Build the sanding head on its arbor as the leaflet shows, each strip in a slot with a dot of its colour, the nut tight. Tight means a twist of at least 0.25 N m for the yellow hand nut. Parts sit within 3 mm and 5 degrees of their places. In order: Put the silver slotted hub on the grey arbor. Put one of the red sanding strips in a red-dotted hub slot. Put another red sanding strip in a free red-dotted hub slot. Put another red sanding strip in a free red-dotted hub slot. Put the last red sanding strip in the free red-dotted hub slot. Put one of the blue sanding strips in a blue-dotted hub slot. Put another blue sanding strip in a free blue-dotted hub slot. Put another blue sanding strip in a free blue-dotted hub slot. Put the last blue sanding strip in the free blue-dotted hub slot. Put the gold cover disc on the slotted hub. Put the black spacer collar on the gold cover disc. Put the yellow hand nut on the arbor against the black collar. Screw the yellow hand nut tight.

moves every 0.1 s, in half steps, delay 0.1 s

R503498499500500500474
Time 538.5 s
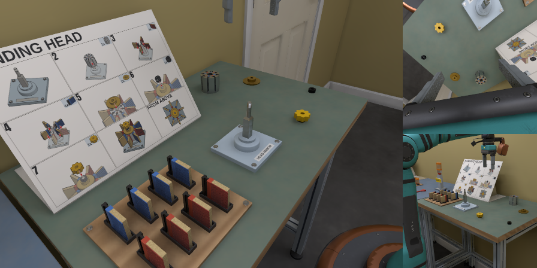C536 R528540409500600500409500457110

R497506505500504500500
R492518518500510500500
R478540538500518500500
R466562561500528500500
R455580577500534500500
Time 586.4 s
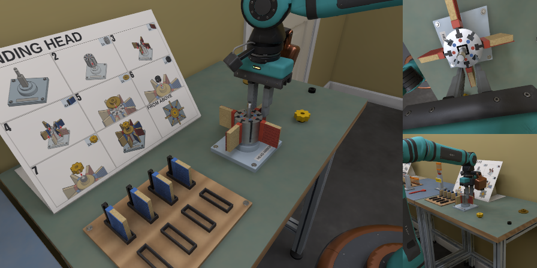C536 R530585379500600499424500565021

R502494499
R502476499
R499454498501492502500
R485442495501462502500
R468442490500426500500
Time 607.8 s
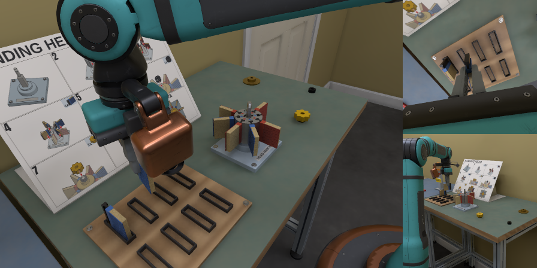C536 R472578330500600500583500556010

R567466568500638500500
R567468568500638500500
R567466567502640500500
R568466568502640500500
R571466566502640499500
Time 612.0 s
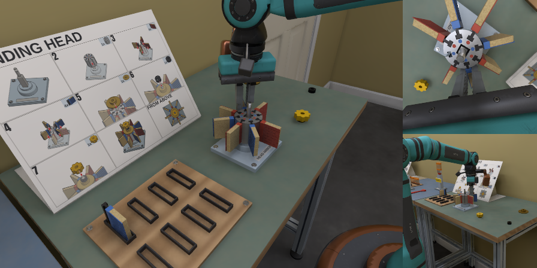C536 R522585382500600500400500493010

R502502500500500500514
R502502500500500500511
hold
hold
R502492498
R502474498500498502500
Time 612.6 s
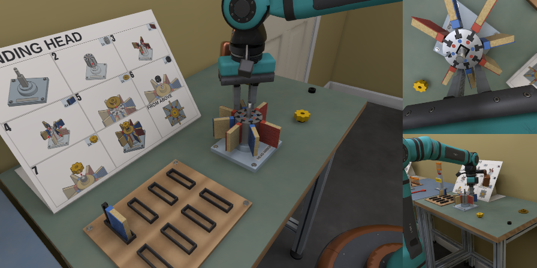C536 R522585382500600500400500493021

R498454496500492502500
R484444479500462502500
R464446457500426500500
R443464437500394500500
R433484426500376500500
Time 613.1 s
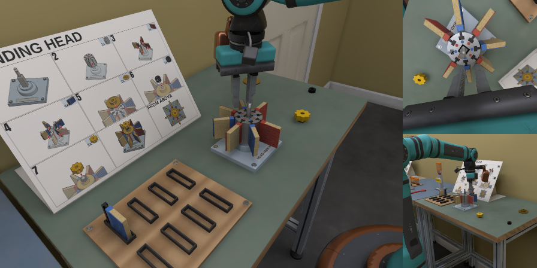C536 R520578379500600500403500477021

R428498423500366500500
R427504421500362500500
R427504420500362500500
R427504419498362501500
R428504419498362501500
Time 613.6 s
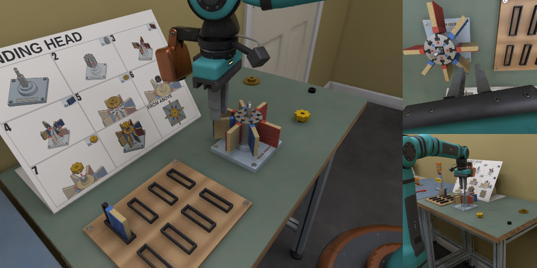C536 R505577365500600501459501409021

R427506419498362500500
R427506421498362500500
R427506420498362500500
R428506421497362501500
R427506419499362502500
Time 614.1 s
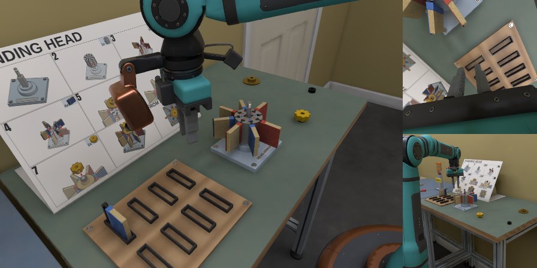C536 R490578349500600500551500414021

R428506419499362501500
R427504420500362500500
R428504420500362500500
R427504420500362500500
R429508423498366500500
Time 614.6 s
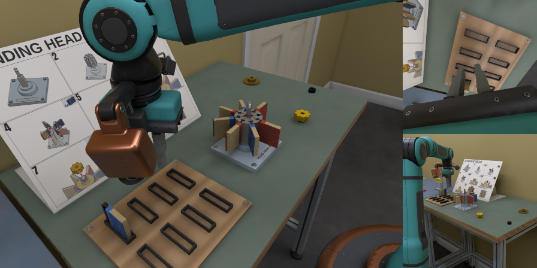C536 R475580333500600501600500494021

R433514427498372500500
R445532438498394499500
R460548453500420500500
R479560471500452500500
R491560486
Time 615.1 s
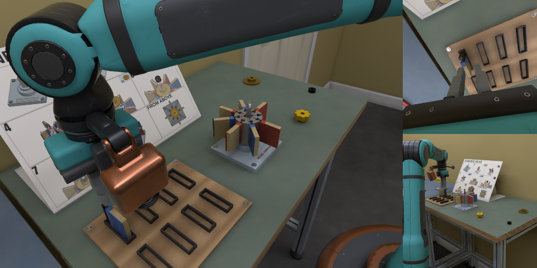C536 R462584319500600500572500569021

R500542497
hold
hold
hold
hold
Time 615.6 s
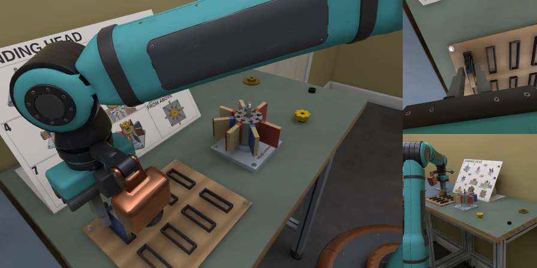C536 R460593317500600500565500576021

R502498499500500500479
hold
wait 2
R504484499
R504462499
R504436499
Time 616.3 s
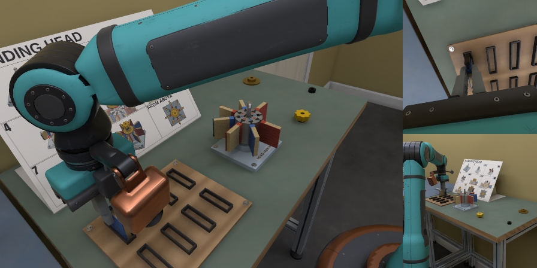C536 R460593317501600500565500576010

R503418497
R502426499
R502450499
hold
hold
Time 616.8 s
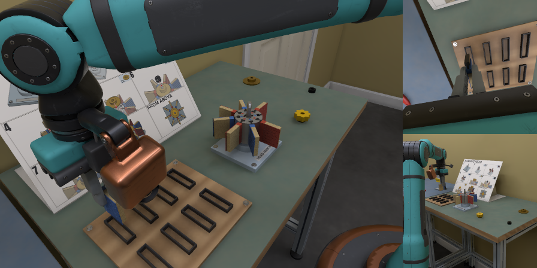C536 R461581317500600500565500576010

hold
hold
R512494505500520500500
R523490515500544500500
R539484527501580502500
R554480537500606503500
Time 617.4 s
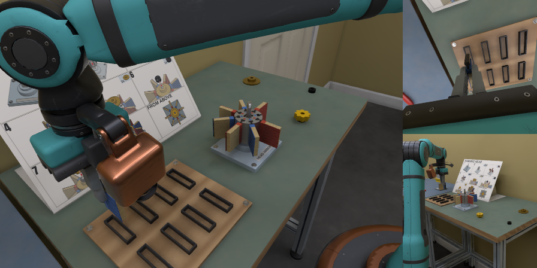C536 R461579318501600500571500571010

R563478543500626500500
R568476546500634500500
R566476547500638500500
R566476548500640500500
R566474547500640500500
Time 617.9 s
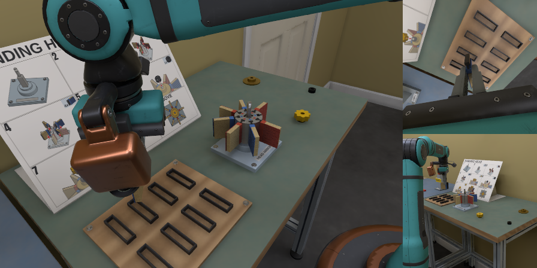C536 R473575326500600500600500495010

R567474547500640500500
R569474547500640500500
R567476547502640499500
R567476548503640500500
R565476546503640499500
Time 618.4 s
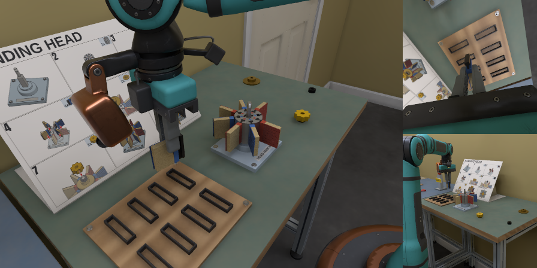C536 R486571336500600499552499414010

R566476547502640501500
R568474547500640500500
R568476547500640500500
R567476547500640500500
R566476546502640499500
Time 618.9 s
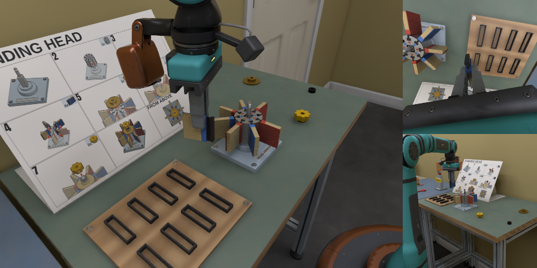C536 R499567346500600499458499409010

R566476546502640499500
R566476547501640499500
R567478548501640498500
R568478548501640498500
R566478546500640500500
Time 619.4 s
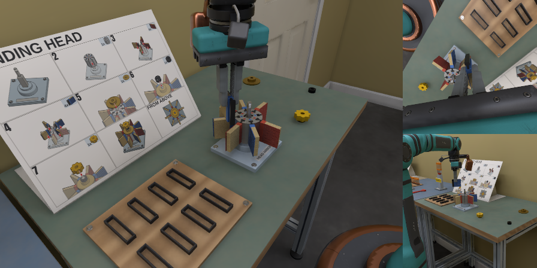C536 R510563355500600500403500475010

R566476547502640500500
R567476547502638500500
R567482548501636497500
R566492546499632498500
R557524542500618500500
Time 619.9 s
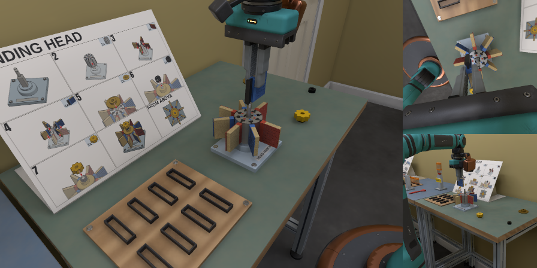C536 R523559364499600500425499566010

R547552534500600500500
R532570522501566498500
R518568511501538498500
R510546503
hold
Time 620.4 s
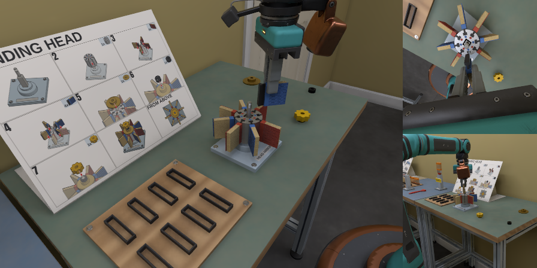C536 R533568372500600500489500599010

hold
R502500498
hold
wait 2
R500502498
R500506498500502500500
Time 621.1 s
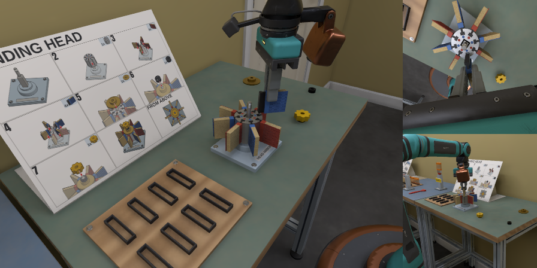C536 R534571372500600500491500600010

R500510498
R500510498
R500508498
R502506498
R502504498
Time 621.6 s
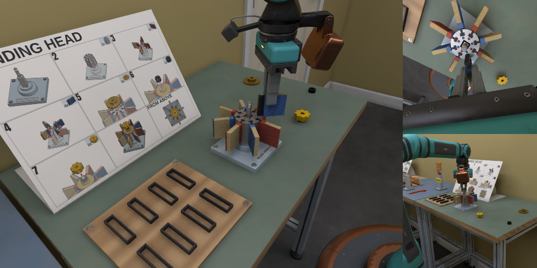C536 R533573372500600500492500600010

hold
hold
hold
R502514500
R502532500
R502550500
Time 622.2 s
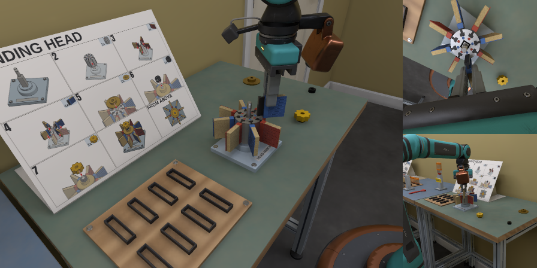C536 R533574372500600500492500600010

R502556498
R500546498
R502534498
R502518498
R502508498
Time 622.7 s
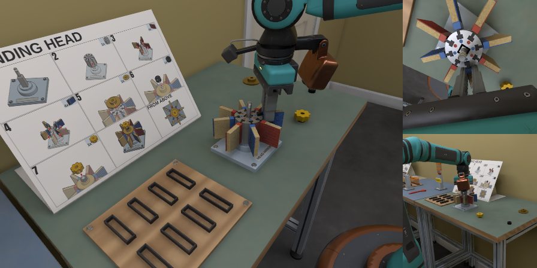C536 R533584372500600500492500600010

hold
hold
hold
R502500498500500500514
R502500498500500502511
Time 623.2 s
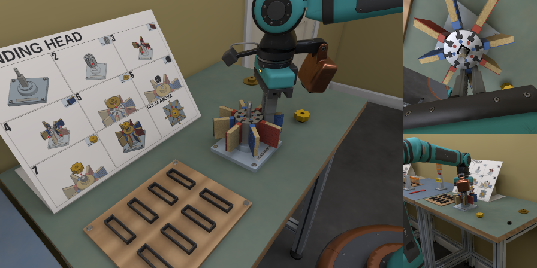C536 R533585372500600500492500600012

hold
hold
R502494500500500500500
R502486500
R502474500
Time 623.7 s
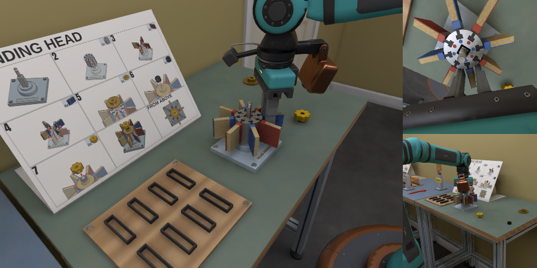C536 R533585372500600500492500600021

R502466498
R502464498
R502474498
hold
hold
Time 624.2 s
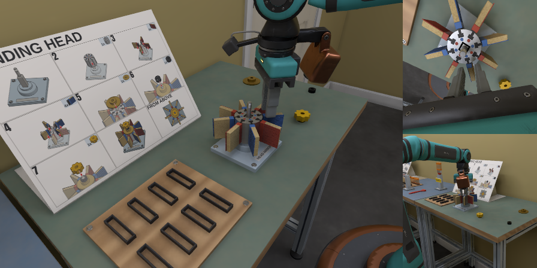C536 R533579372500600500492500600021

hold
R503482510500500500527
R504468526
R505466565
R508480599
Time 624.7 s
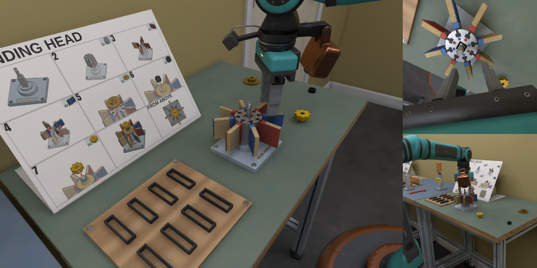C536 R534577374500600500492500600048

R510504629
R513520641
R512530647
R514534650
R514534650
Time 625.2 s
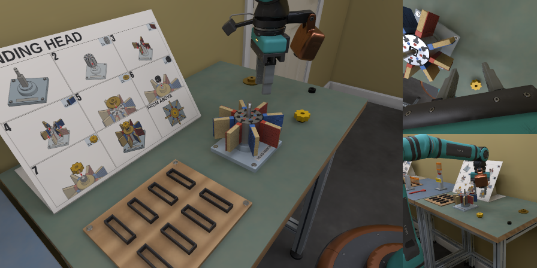C536 R535578397500600499492501600048

R514534652
R512532651
R512532649
R512532649
R512534647
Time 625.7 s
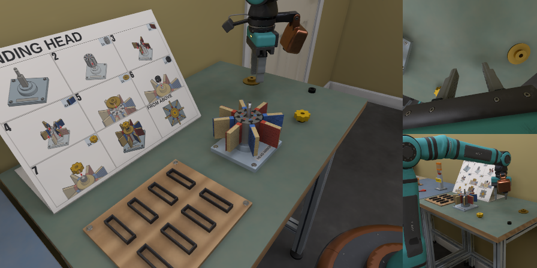C536 R537585430500600499492501600048

R513536643
R511538633
R512540605
R508538575
R507528541
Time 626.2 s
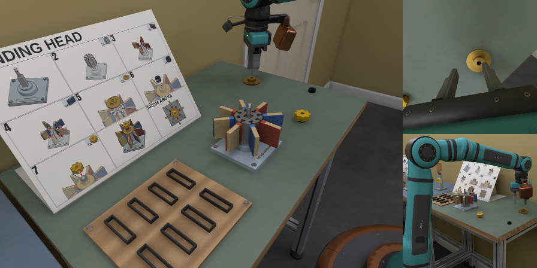C536 R539593456500600499492501600048

hold
hold
hold
hold
R502510498
R502522498
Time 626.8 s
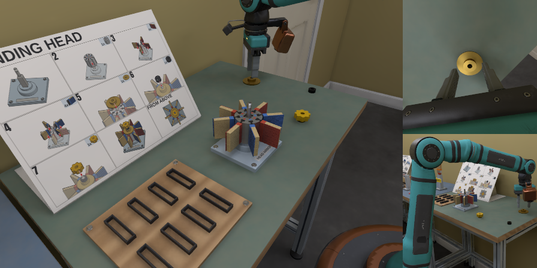C536 R540596460500600500492500600048

R502532498
R500532498
R500522498
hold
R502502498
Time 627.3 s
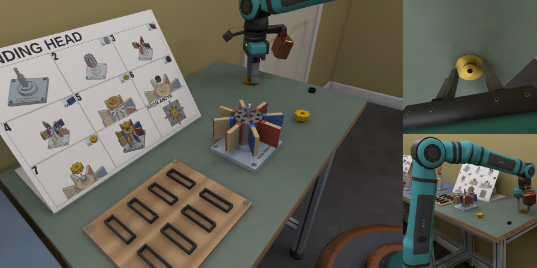C536 R540601460500600500492500600048

hold
hold
R502498500500500500460
R502496500500500500460
R502496500500500500460
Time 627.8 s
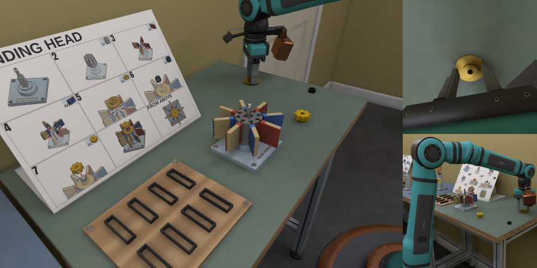C536 R540602460500600500492500600033

R502496498500500500474
hold
R500498498
R500486498
R502466498
R502442498
R502424498
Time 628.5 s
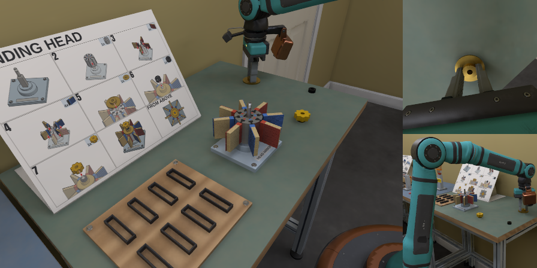C536 R540601460500600500492500600025

R502432500
R502452500
hold
hold
hold
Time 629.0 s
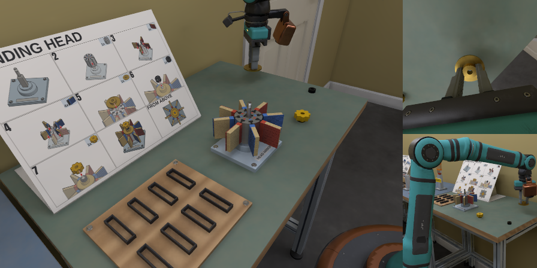C536 R540590460500600500492500600025

hold
R498492478
R493486455
R486476419
R480466390
R476462370
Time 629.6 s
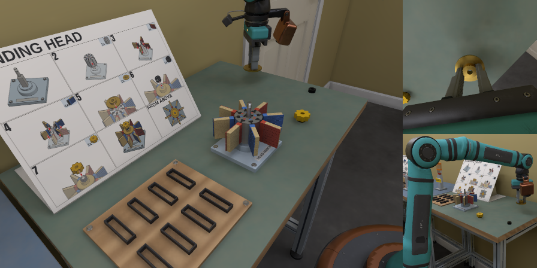C536 R539588454500600500492500600025

R473458357
R473458353
R471458353
R473458353
R473458353
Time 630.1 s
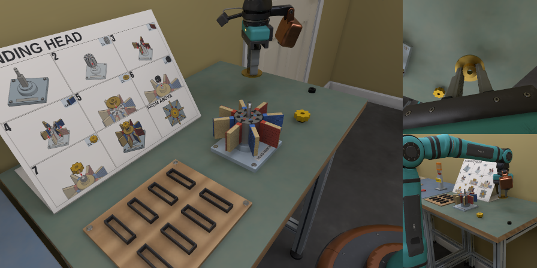C536 R533580427500600501492499600025

R475458352
R475458352
R475458352
R473460354
R473464357
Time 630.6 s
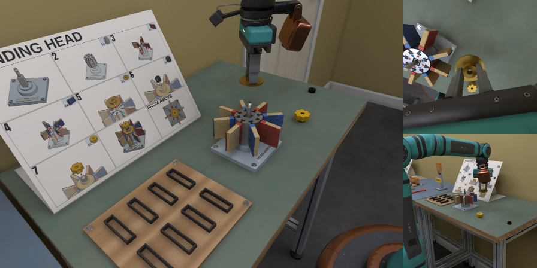C536 R528573398500600501492499600025

R474472366
R480488392
R488504423
R495510456
hold
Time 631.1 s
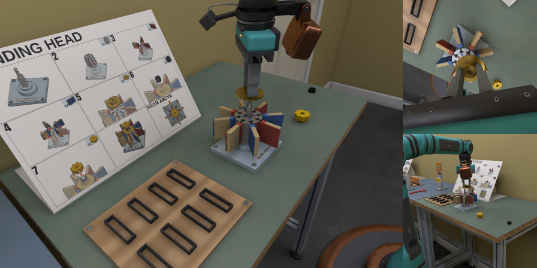C536 R523568373500600500492500600025

hold
hold
hold
R502502500
R502506500
R502510500
